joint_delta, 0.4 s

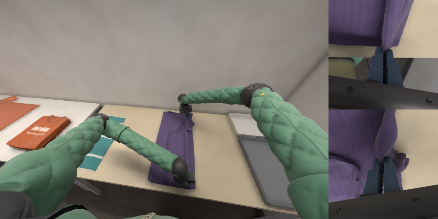R joints 86 14 -122 66 -93 73 -125, 918 -112 84, 0 -33 -95, 0 -95 33, 5. L joints 62 25 -110 128 42 -65 112, 370 -99 68, 0 -33 -94, -1 -94 33, 3. Torso joints 855. Base. Camera 151 12 822, 75 10 -66, 13 -99 0

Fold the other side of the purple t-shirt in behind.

R487453488459494529511502 L484552497514468554475497 B500500500
